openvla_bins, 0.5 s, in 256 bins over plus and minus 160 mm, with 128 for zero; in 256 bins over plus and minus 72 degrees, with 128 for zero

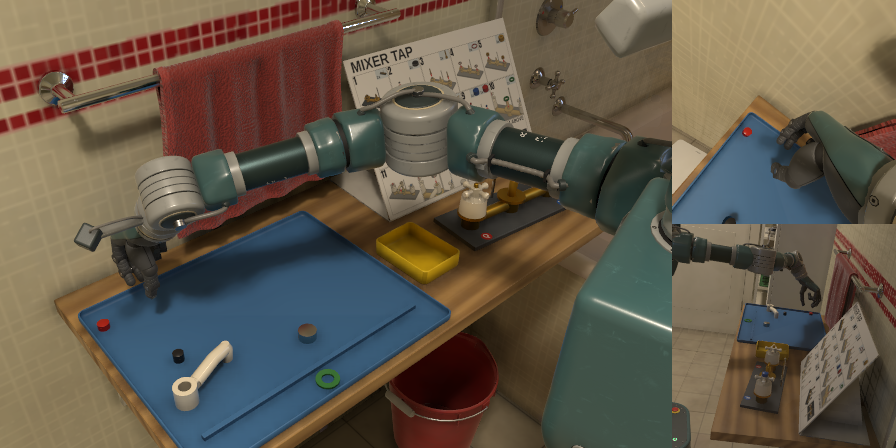R -281 85 957, 0 82 57, -67 -42 61, 28, tips 15 25 124, 24 68 125, 6 68 125, -10 40 66, -21 39 59. Base. Camera 698, 1 -82 -57

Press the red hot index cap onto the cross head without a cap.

83 155 134 128 126 126 75 128 128 128 128 128 128 128 128 128 128 128 128 128 128 128 128 128 128
